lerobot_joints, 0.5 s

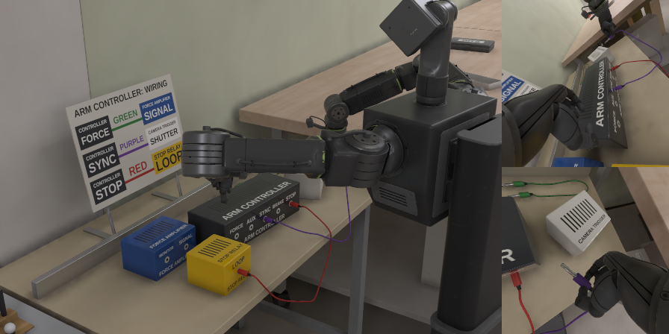R joints 101 46 -123 96 87 -66 103, 516 -237 955, -29 39 -87, 52 -70 -49, 2, tips 15 28 90, 16 48 92, 6 38 53, -9 36 47, -18 35 42. L joints 104 58 -124 107 101 -22 -14, 522 177 1001, 8 -12 -99, -60 79 -14, 14, tips 14 -21 91, 14 -58 91, 5 -37 62, -8 -34 56, -18 -33 50. Torso joints 792. Base. Camera -640 1181 1736, 67 -63 -39, -69 -73 -1
{"right_j1.pos": 101.5, "right_j2.pos": 46.4, "right_j3.pos": -123.2, "right_j4.pos": 96.2, "right_j5.pos": 86.9, "right_j6.pos": -65.9, "right_j7.pos": 103.2, "right_grip.pos": 3, "right_thumb_x.pos": 14.5, "right_thumb_y.pos": 27.9, "right_thumb_z.pos": 89.9, "right_index_x.pos": 15.5, "right_index_y.pos": 48.0, "right_index_z.pos": 91.6, "right_middle_x.pos": 5.8, "right_middle_y.pos": 37.9, "right_middle_z.pos": 52.8, "right_ring_x.pos": -8.8, "right_ring_y.pos": 35.5, "right_ring_z.pos": 47.1, "right_little_x.pos": -18.3, "right_little_y.pos": 35.1, "right_little_z.pos": 42.4, "left_j1.pos": 103.8, "left_j2.pos": 58.0, "left_j3.pos": -124.1, "left_j4.pos": 107.4, "left_j5.pos": 101.4, "left_j6.pos": -21.7, "left_j7.pos": -14.2, "left_grip.pos": 18, "left_thumb_x.pos": 14.4, "left_thumb_y.pos": -20.7, "left_thumb_z.pos": 90.7, "left_index_x.pos": 14.2, "left_index_y.pos": -58.0, "left_index_z.pos": 91.4, "left_middle_x.pos": 5.5, "left_middle_y.pos": -37.0, "left_middle_z.pos": 62.1, "left_ring_x.pos": -8.3, "left_ring_y.pos": -33.8, "left_ring_z.pos": 56.0, "left_little_x.pos": -17.9, "left_little_y.pos": -33.1, "left_little_z.pos": 49.8, "t1.pos": 791.5, "forward.pos": 0.0, "left.pos": 0.0, "turn_left.pos": 0.0}

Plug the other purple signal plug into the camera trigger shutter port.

{"right_j1.pos": 101.8, "right_j2.pos": 46.5, "right_j3.pos": -123.3, "right_j4.pos": 97.2, "right_j5.pos": 86.6, "right_j6.pos": -66.1, "right_j7.pos": 104.1, "right_grip.pos": 0, "right_thumb_x.pos": 16.5, "right_thumb_y.pos": 42.4, "right_thumb_z.pos": 82.8, "right_index_x.pos": 18.3, "right_index_y.pos": 34.0, "right_index_z.pos": 82.6, "right_middle_x.pos": 5.8, "right_middle_y.pos": 37.9, "right_middle_z.pos": 52.8, "right_ring_x.pos": -9.0, "right_ring_y.pos": 35.7, "right_ring_z.pos": 47.0, "right_little_x.pos": -18.0, "right_little_y.pos": 35.1, "right_little_z.pos": 42.3, "left_j1.pos": 104.0, "left_j2.pos": 58.8, "left_j3.pos": -124.2, "left_j4.pos": 108.1, "left_j5.pos": 101.1, "left_j6.pos": -21.7, "left_j7.pos": -14.3, "left_grip.pos": 18, "left_thumb_x.pos": 14.3, "left_thumb_y.pos": -20.7, "left_thumb_z.pos": 90.8, "left_index_x.pos": 14.0, "left_index_y.pos": -57.6, "left_index_z.pos": 91.8, "left_middle_x.pos": 5.5, "left_middle_y.pos": -37.0, "left_middle_z.pos": 62.0, "left_ring_x.pos": -8.3, "left_ring_y.pos": -33.7, "left_ring_z.pos": 56.4, "left_little_x.pos": -17.7, "left_little_y.pos": -33.2, "left_little_z.pos": 49.8, "t1.pos": 791.5, "forward.pos": 45.6, "left.pos": -52.5, "turn_left.pos": -0.1}
